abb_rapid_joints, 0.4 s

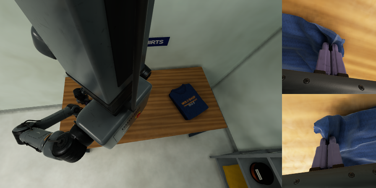R joints 16 -6 -29 68 -35 -84 -77, 440 6 67, 0 0 -100, -63 -78 0, 5. L joints 66 24 -121 102 -54 -30 126, 294 114 68, 0 0 -100, 63 78 0, 5. Torso joints 610. Base. Camera -187 137 1271, 21 -40 -89, -80 -59 8
T_ROB_R: MoveAbsJ [16.4,-5.6,-28.9,68.1,-34.5,-84.2,-77.3], vmax, fine, tool0;
T_ROB_R: g_MoveTo 5.3;
T_ROB_L: MoveAbsJ [65.6,23.8,-120.7,102.1,-53.6,-29.8,125.5], vmax, fine, tool0;
T_ROB_L: g_MoveTo 5.0;
Set_torso [610.2];
Set_base [0.0,0.0,0.0];

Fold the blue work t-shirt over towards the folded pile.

T_ROB_R: MoveAbsJ [13.4,-6.6,-24.8,75.1,-37.6,-90.2,-77.7], vmax, fine, tool0;
T_ROB_R: g_MoveTo 0.0;
T_ROB_L: MoveAbsJ [67.3,24.0,-118.7,106.8,-58.4,-30.2,130.4], vmax, fine, tool0;
T_ROB_L: g_MoveTo 6.6;
Set_base [0.0,0.1,0.0];
